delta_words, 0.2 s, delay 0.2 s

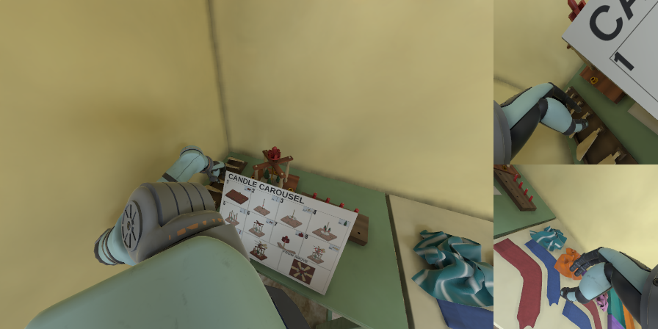R 614 344 -221, 9 100 2, 42 -6 91, 32, tips 13 17 104, 20 61 105, 6 62 105. L -129 516 483, 0 100 0, -51 0 -86, 8, tips 12 -25 104, 13 -53 105, 5 -37 62. Base. Head 61 41. Camera 678, -2 67 74, 100 3 0

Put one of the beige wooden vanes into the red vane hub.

R right 0 tipaway 0t500500500i500500500m500500500 L left 46 down 63 near 27 ccw 6 open 1t500500500i500500500m500500500 B500500500
